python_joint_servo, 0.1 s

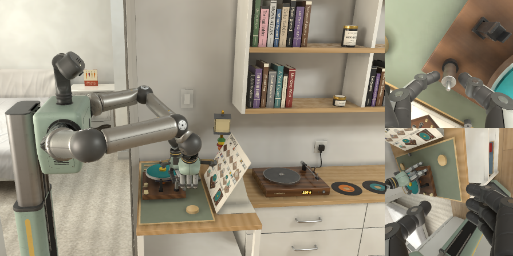R joints 132 64 -125 98 -61 46 -128, 539 -286 335, 7 61 -79, -9 -78 -61, 50, tips 0 -35 145, 23 33 147, 0 33 147, -23 33 146. L joints 97 32 -112 98 -68 3 96, 537 155 88, 3 -4 -100, -50 86 -5, 26, tips 0 23 144, 23 -93 137, 0 -20 146, -23 -93 137. Torso joints 749. Base. Camera 367 -1552 954, 13 94 -32, 99 -14 2
right.servo_j([2.304, 1.116, -2.178, 1.708, -1.069, 0.796, -2.241])
right.gripper.move(0.050)
right.move_thumb(0.000, -0.035, 0.145)
right.move_index(0.023, 0.033, 0.147)
right.move_middle(0.000, 0.033, 0.147)
right.move_ring(-0.023, 0.033, 0.146)
left.servo_j([1.694, 0.558, -1.960, 1.718, -1.181, 0.047, 1.680])
left.gripper.move(0.026)
left.move_thumb(0.000, 0.023, 0.144)
left.move_index(0.023, -0.093, 0.137)
left.move_middle(0.000, -0.020, 0.146)
left.move_ring(-0.023, -0.093, 0.137)
torso.move(0.749)
base.move(0.000, 0.000, 0.000)

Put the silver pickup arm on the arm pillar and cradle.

right.move_index(0.023, 0.033, 0.146)
left.move_thumb(0.000, 0.023, 0.145)
left.move_index(0.023, -0.101, 0.130)
left.move_middle(0.000, -0.021, 0.146)
left.move_ring(-0.023, -0.100, 0.131)
